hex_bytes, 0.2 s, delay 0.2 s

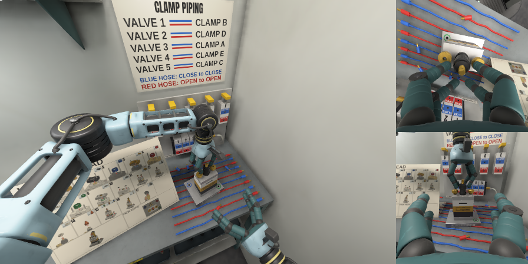R 112 463 204, -51 -7 86, 86 0 51, 112, tips 19 -66 131, 19 66 131, -19 66 131, -19 -66 131. L 19 451 358, 0 100 0, -75 0 -66, 37, tips 19 27 131, 19 -27 131, -19 -12 130, -19 13 131. Base. Camera 1474, 0 62 78, 100 0 0

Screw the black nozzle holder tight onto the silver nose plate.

8008008008008008000008008008008008008008008008008008008008027FD7FD800800800A69800800800800800800800800800800800800800800800
